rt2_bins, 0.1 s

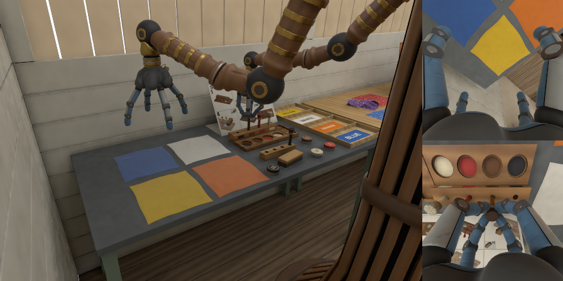R 730 -40 143, 0 0 -100, 72 70 0, 22, tips 0 -21 178, 20 -1 179, 0 20 179, -22 0 179. L 558 526 298, 0 0 -100, 0 -100 0, 195, tips 0 110 179, 110 0 179, 0 -110 179, -110 0 179. Base. Camera -364 844 640, 78 -46 -42, -51 -86 -1

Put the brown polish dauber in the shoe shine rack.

0 127 128 126 128 128 128 246 128 128 128 128 128 128 128 128 128 128 128 128 128 128 128 128 128 128 0 128 128 128 128 128 128 128 128 128 128 128 128 128 128 128
